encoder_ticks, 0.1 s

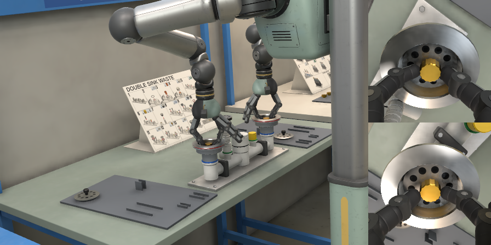R joints 78 49 -108 130 -73 -24 126, 338 -210 147, 0 -1 -100, 73 68 0, 22, tips 0 -19 144, 23 77 145, 0 20 147, -23 78 145. L joints 83 34 -114 127 -70 -22 31, 336 141 145, 0 0 -100, 86 50 0, 22, tips 0 21 145, 23 -102 129, 0 -18 146, -23 -102 129. Torso joints 937. Base. Camera -706 1397 641, 65 -72 -25, -75 -65 -9
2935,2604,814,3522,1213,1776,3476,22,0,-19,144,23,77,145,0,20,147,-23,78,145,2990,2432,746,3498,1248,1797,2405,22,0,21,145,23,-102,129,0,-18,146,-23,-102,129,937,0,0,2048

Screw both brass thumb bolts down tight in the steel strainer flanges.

2996,2597,780,3550,1218,1808,3506,29,0,-26,145,23,85,141,0,24,146,-23,86,141,3002,2428,728,3497,1264,1798,2166,4,0,5,138,23,-96,134,0,5,136,-23,-96,134,938,0,0,2048
